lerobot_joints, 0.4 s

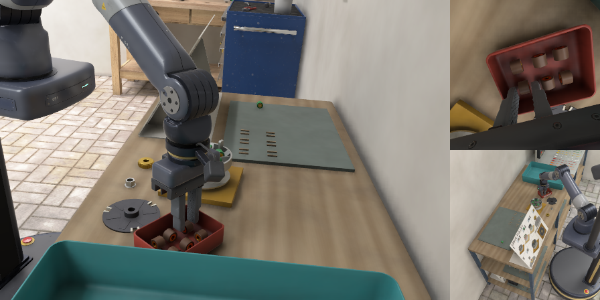R joints 26 71 53 0 56 -1, 597 -260 31, 0 0 -100, -42 -91 0, 23. Torso joints 587. Base. Camera 796 -797 445, -22 87 -44, 96 28 7
{"j1.pos": 25.9, "j2.pos": 71.1, "j3.pos": 53.2, "j4.pos": 0.2, "j5.pos": 55.7, "j6.pos": -1.0, "grip.pos": 20, "t1.pos": 587.1, "forward.pos": 0.0, "left.pos": 0.0, "turn_left.pos": 0.0}

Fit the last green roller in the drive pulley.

{"j1.pos": 25.9, "j2.pos": 70.0, "j3.pos": 53.4, "j4.pos": 0.2, "j5.pos": 56.5, "j6.pos": -1.0, "grip.pos": 27, "t1.pos": 587.1, "forward.pos": 0.0, "left.pos": 0.0, "turn_left.pos": 0.0}
